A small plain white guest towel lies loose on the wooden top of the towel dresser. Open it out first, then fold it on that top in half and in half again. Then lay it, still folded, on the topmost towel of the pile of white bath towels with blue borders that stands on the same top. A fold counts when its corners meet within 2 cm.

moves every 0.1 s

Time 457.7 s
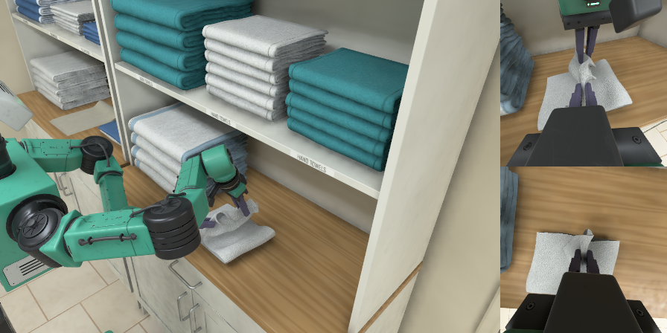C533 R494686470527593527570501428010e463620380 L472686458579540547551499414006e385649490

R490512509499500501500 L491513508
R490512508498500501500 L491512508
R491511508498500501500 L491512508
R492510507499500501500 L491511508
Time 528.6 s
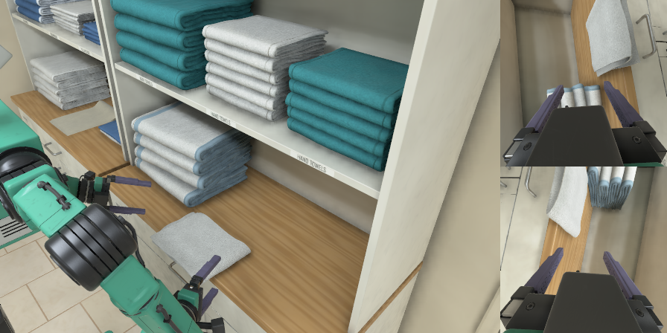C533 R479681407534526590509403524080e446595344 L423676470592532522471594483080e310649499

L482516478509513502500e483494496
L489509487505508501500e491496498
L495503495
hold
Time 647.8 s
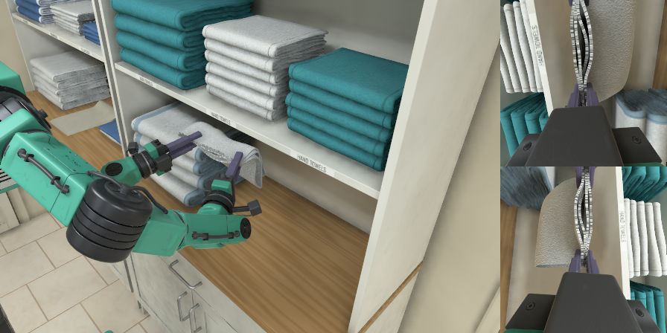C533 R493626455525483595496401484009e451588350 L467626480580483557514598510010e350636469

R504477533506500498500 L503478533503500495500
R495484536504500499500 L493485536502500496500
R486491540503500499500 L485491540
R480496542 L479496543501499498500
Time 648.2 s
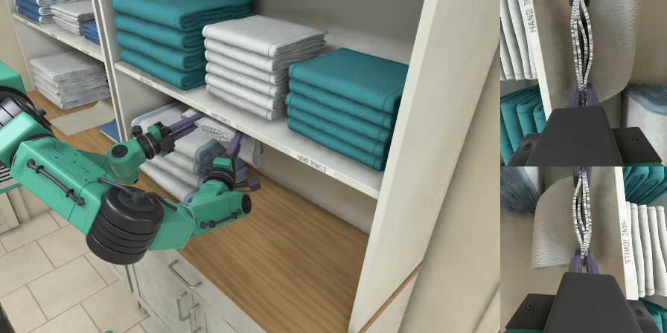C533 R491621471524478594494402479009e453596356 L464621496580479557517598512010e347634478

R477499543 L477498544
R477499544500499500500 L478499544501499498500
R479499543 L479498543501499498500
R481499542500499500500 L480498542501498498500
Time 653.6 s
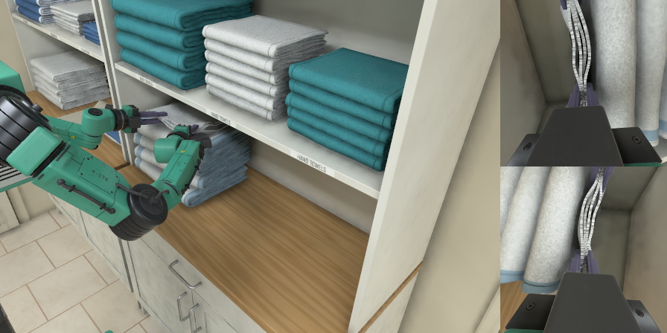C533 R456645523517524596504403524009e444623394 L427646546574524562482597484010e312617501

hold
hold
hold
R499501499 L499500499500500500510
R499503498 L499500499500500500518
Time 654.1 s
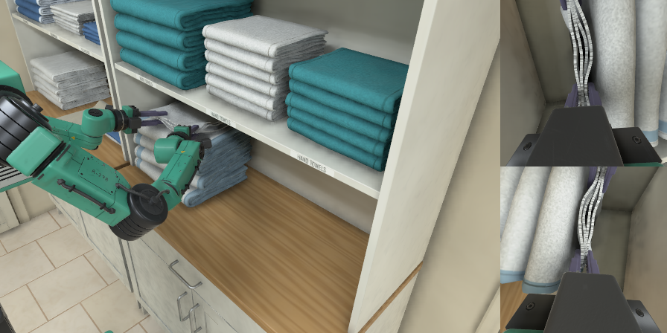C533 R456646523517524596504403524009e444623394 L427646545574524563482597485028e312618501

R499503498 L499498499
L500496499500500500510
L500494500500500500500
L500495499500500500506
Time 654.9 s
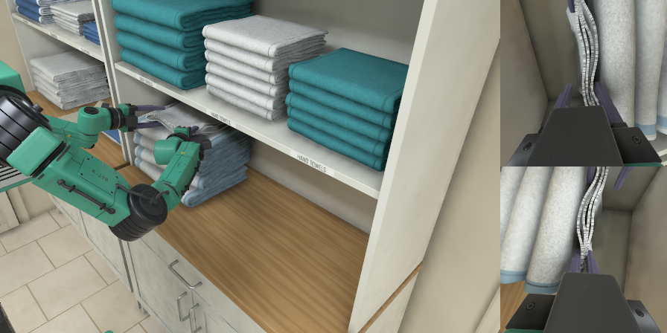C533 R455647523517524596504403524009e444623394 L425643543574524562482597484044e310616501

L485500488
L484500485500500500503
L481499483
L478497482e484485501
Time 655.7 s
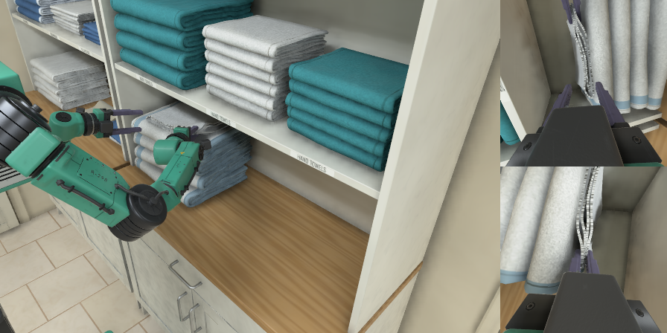C533 R455646523517524596504403524009e444623394 L410642531574524562482597484047e297606501

hold
hold
hold
hold
R499498499500500500510
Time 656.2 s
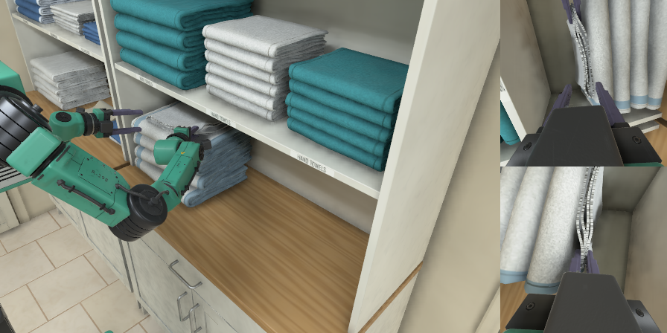C533 R455647523517524596504403524009e444623394 L410642531574524563482597484047e297606501

R500497500500500500517
R500496500
R500495500499500500512
R500494501
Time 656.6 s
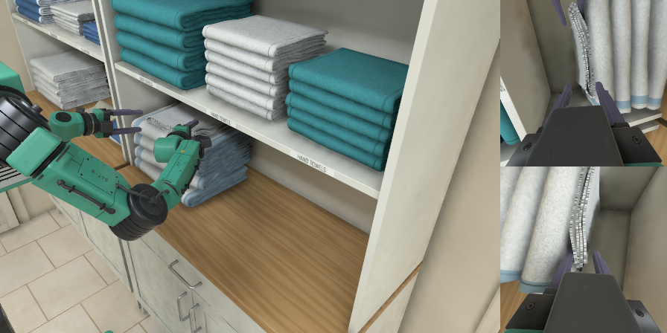C533 R456645524517524596504403524037e444623394 L410642531574524563482597484047e297606501

R499493501500500500511
R499493501
R499494500
R500495500
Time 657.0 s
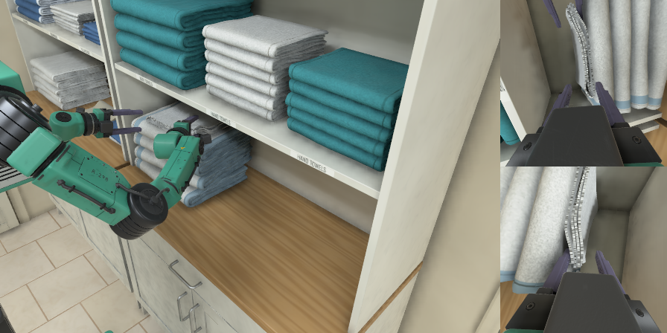C533 R456643524517524596504403524048e444623394 L410642531574524563482597484047e297606501

hold
hold
hold
R500499496500500500503
R502499494500500500505
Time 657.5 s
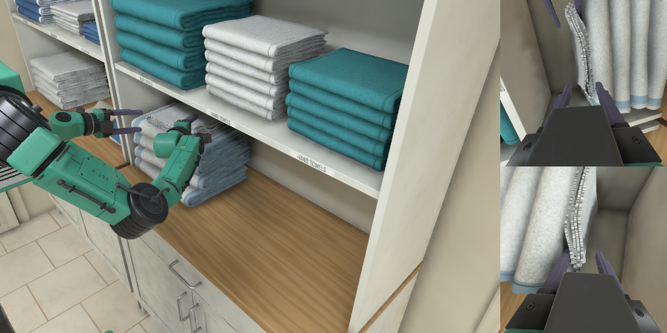C533 R456643524517524596504403524051e444623394 L410642531574524563482597484047e297606501

R504498492
R505498490500500500503
R505498489
R506499488500500500503
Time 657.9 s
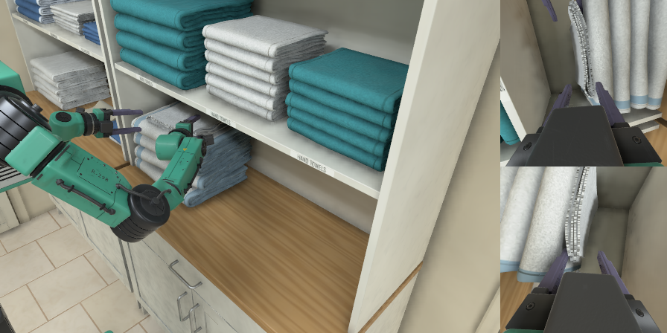C533 R458642521517524595504403524056e446621391 L410642531574524563482597484047e297606501

R505498488e507493490
R506499486500500500504e507492489
R506498484e506493487
R506499481500500500503e505494485
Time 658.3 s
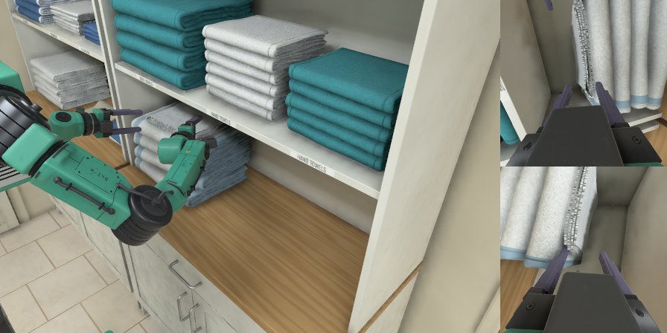C533 R460642516517524596504403524062e448619386 L410642531574524563482597484047e297606501

R504497479e504494482
R503496477500500500503e503493480
R501494475e502492478
R500494476e502492478
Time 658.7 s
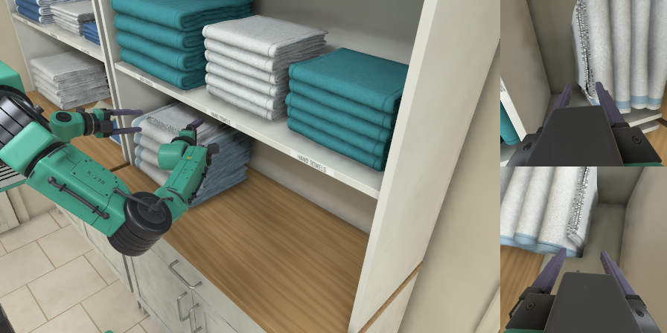C533 R462640506517524596504403524068e449616377 L411642531574524563482597484047e297606501

R498497484e501495486
R499498494e501498496
Re501499501
hold
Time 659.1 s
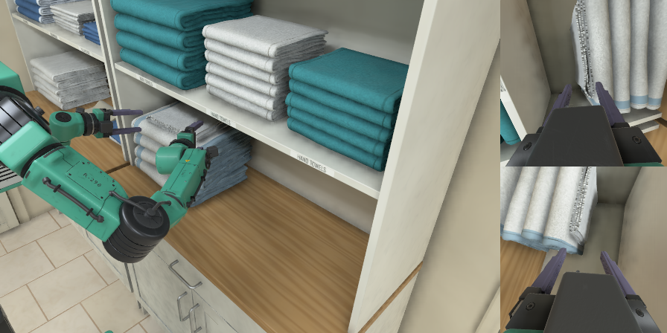C533 R462639502516524596504403524068e450615373 L410642531574524563482597484047e297606501

R499499500
hold
R500499489500501500504 L497500497501500499512
R502500471500502499500 L493502493
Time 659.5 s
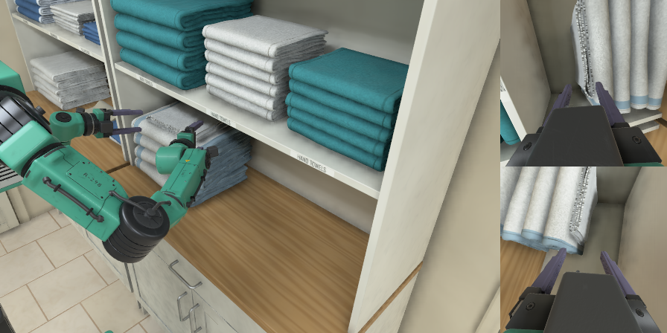C533 R462639501517524596504403524068e449615372 L410642531574524563482597485047e297606501

R503502457501502499507 L490504489501500498523
R504504453502502500500 L489505487502500498500
R504505454503503500500 L488508488502500498504
R504507455503503499500 L489510490502500498500
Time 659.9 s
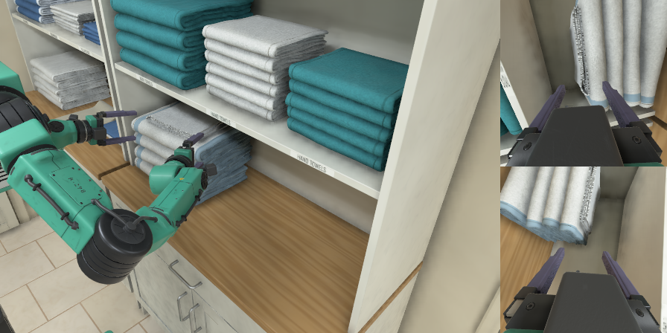C533 R464641482521522595505403522075e446609356 L406645526575520563485598487074e295605500

R504509456502503499503 L489512490502500498503
R505510457502503500500e488480474 L488514490502500498500
R505511456503503500500e488481477 L488515489502500498503
R504512455503503499500e492478481 L488514488502500497500
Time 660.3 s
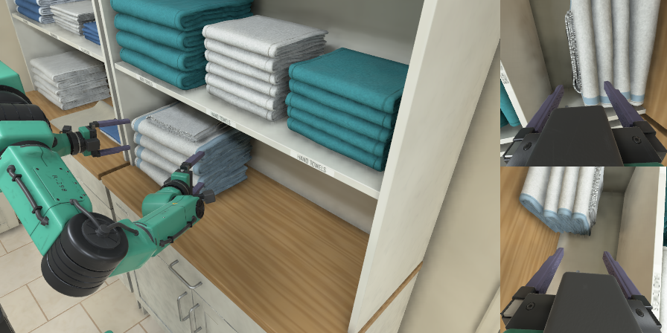C533 R466646464524520595505402519078e441599344 L401651522575516564488599490080e294607498

R503509465502503499500e497482489 L491511490
R502504483
hold
L499500501
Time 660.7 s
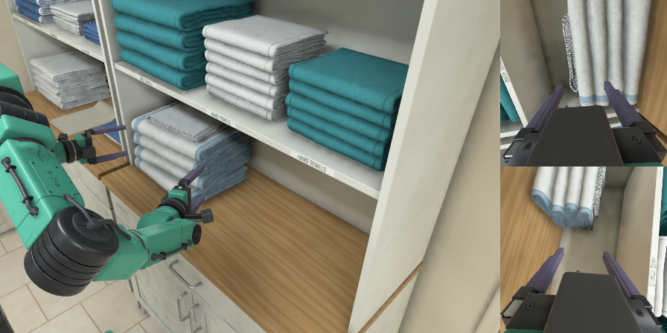C533 R467648455527518595505402517078e440594341 L399654520576514564490599491080e294608496

hold
hold
hold
hold
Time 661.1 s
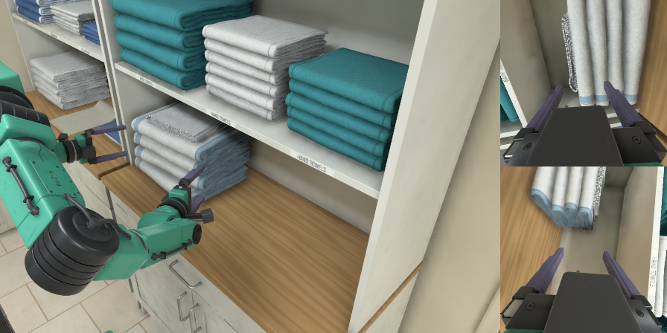C533 R467648455527518595505402517078e440595341 L399654520576514564489599491080e294608496

hold
hold
hold
hold
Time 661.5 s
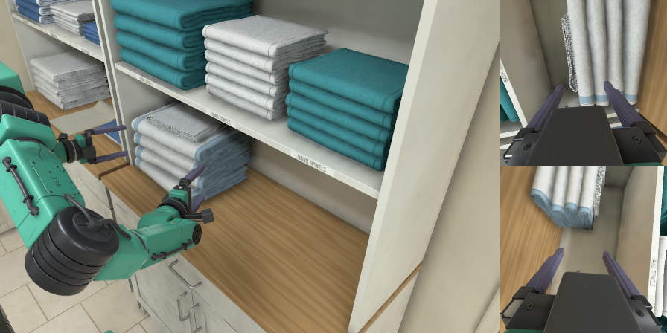C533 R467648455527518595505402517078e440595341 L399654520576514564489599491080e294608496

hold
hold
hold
hold
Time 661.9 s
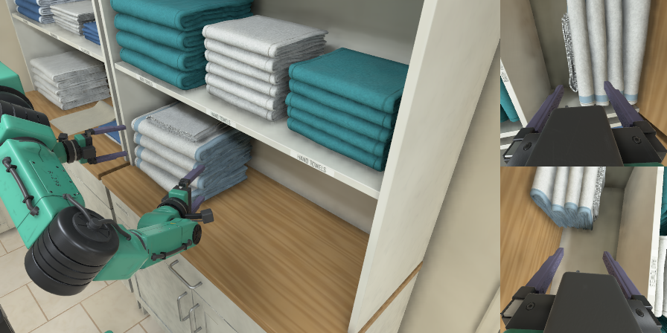C533 R467648455527518595505402517078e440595341 L399654520576514564489599491080e294608496

done
